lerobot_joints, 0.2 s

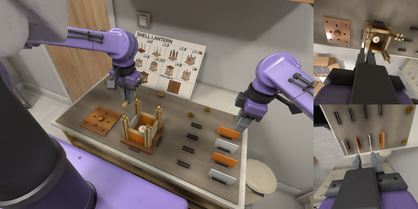R joints 139 59 60 107 -25 -118 -7, 454 -276 215, 0 0 -100, 100 0 0, 32. L joints 149 37 56 115 -18 -96 88, 396 120 217, 1 1 -100, -3 -100 -1, 11. Torso joints 724. Base. Camera 39 -136 626, 65 26 -71, 40 -92 3
{"right_j1.pos": 138.8, "right_j2.pos": 59.1, "right_j3.pos": 59.6, "right_j4.pos": 107.4, "right_j5.pos": -24.5, "right_j6.pos": -117.6, "right_j7.pos": -7.2, "right_grip.pos": 34, "left_j1.pos": 148.6, "left_j2.pos": 36.6, "left_j3.pos": 56.3, "left_j4.pos": 115.1, "left_j5.pos": -17.9, "left_j6.pos": -96.3, "left_j7.pos": 87.8, "left_grip.pos": 11, "t1.pos": 724.2, "forward.pos": 0.0, "left.pos": 0.0, "turn_left.pos": 0.0}

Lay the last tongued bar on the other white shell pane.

{"right_j1.pos": 138.8, "right_j2.pos": 59.1, "right_j3.pos": 59.6, "right_j4.pos": 107.3, "right_j5.pos": -24.5, "right_j6.pos": -117.6, "right_j7.pos": -7.2, "right_grip.pos": 34, "left_j1.pos": 146.9, "left_j2.pos": 36.3, "left_j3.pos": 55.9, "left_j4.pos": 117.9, "left_j5.pos": -21.2, "left_j6.pos": -92.0, "left_j7.pos": 89.8, "left_grip.pos": 0, "t1.pos": 724.0, "forward.pos": 0.1, "left.pos": 0.0, "turn_left.pos": 0.0}
